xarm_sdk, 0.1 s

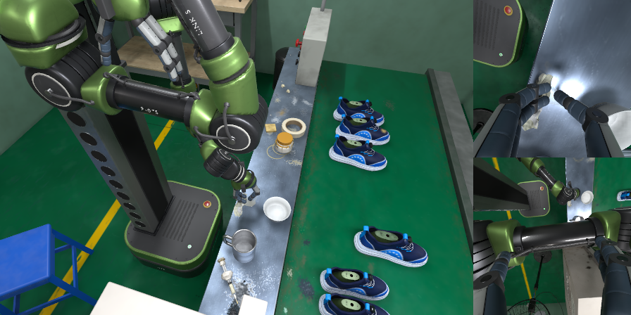R 262 -218 1399, 0 0 -100, 100 0 0, 126, tips 0 -75 146, 12 74 147, -12 74 147. L 440 -65 768, 12 2 -99, 96 26 12, 5, tips 0 11 145, 12 -10 147, -12 -11 147. Camera 573 -612 1680, -19 61 -77, 96 29 -1
right.set_servo_cartesian([262.2, -217.7, 1399.0, -179.9, -0.1, 90.0])
right.set_gripper_position(850)
right.move_thumb(0.0, -74.8, 145.6)
right.move_index(11.5, 73.6, 146.7)
right.move_middle(-11.5, 73.6, 146.7)
left.set_servo_cartesian([440.5, -65.1, 768.2, 172.9, 0.5, 105.1])
left.set_gripper_position(31)
left.move_thumb(0.0, 11.3, 145.4)
left.move_index(11.5, -10.2, 146.9)
left.move_middle(-11.5, -10.6, 146.9)

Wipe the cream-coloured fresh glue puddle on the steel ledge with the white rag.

right.set_servo_cartesian([262.4, -217.6, 1398.9, -180.0, 0.0, 90.0])
left.set_servo_cartesian([437.1, -58.1, 765.5, 173.0, 0.3, 105.1])
left.set_gripper_position(48)
left.move_thumb(0.0, 11.3, 145.8)
left.move_index(11.5, -13.6, 147.8)
left.move_middle(-11.5, -12.9, 148.2)
